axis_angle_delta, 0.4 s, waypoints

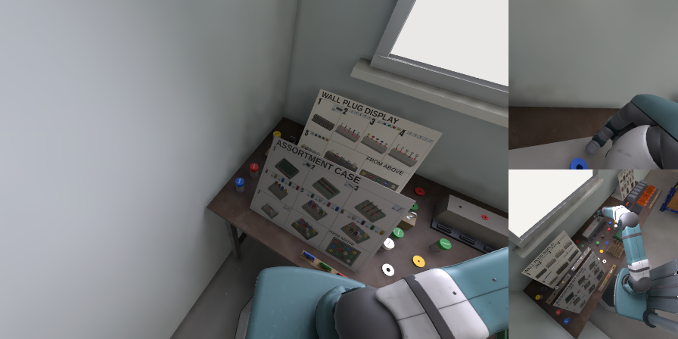R 420 -626 104, 11 1 -99, 35 -93 3, 18, tips 15 24 125, 16 69 126, 6 45 72. Base. Camera 11 188 789, 56 12 -82, 21 -98 0

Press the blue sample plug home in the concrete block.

position: 0.8 -1.4 2.3; rotation: -0.78 0.13 0.61 8.9; gripper: 1.8; thumb: 0.0 -0.1 0.0; index: 0.0 0.0 0.0; middle: 0.0 -0.1 0.2
base: 0.0 0.0 0.0
